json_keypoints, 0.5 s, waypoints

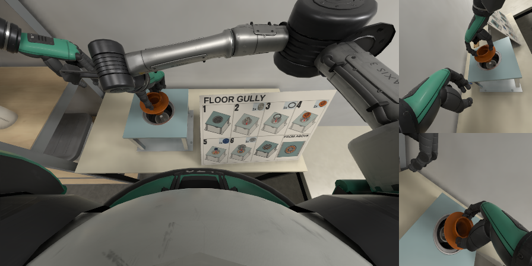R 375 155 226, 0 0 -100, 100 -1 0, 51, tips 15 13 124, 24 79 126, 6 79 125, -10 42 56, -22 42 51. L 400 342 274, 0 0 -100, -49 87 0, 18, tips 15 -30 125, 24 -63 125, 7 -63 126, -10 -40 66, -22 -39 59. Base. Head 0 62. Camera 81 0 573, 43 0 -90, 0 -100 0
{"right": {"points": [375.5, 155.8, 346.5, 340.0, 155.7, 226.5, 410.6, 155.2, 226.4], "thumb": [15.4, 13.5, 124.3], "index": [23.8, 78.6, 125.6], "middle": [5.9, 79.4, 125.1], "ring": [-10.4, 41.9, 56.3], "little": [-21.9, 41.5, 51.2]}, "left": {"points": [400.1, 341.7, 393.7, 391.0, 358.3, 273.7, 409.9, 325.1, 273.7], "thumb": [14.6, -29.9, 124.6], "index": [24.1, -63.2, 125.2], "middle": [6.6, -63.1, 125.6], "ring": [-9.9, -40.2, 65.7], "little": [-21.7, -38.7, 59.5]}, "base": [0.0, 0.0, 0.000], "head": [0.000, 1.080]}

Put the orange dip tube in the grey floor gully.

{"right": {"points": [375.1, 155.4, 314.1, 347.0, 155.4, 194.1, 402.6, 155.0, 194.0], "thumb": [15.3, 24.9, 123.2], "index": [23.6, 72.3, 124.3], "middle": [5.9, 73.0, 124.1], "ring": [-10.2, 41.7, 56.3], "little": [-21.2, 40.7, 51.9]}, "left": {"points": [400.3, 341.5, 393.7, 391.2, 358.1, 273.7, 410.0, 325.0, 273.7], "thumb": [14.6, -30.0, 124.6], "index": [24.1, -64.0, 125.1], "ring": [-9.9, -40.3, 65.8], "little": [-21.4, -38.6, 59.4]}, "base": [0.2, 0.0, 0.000], "head": [0.001, 1.079]}
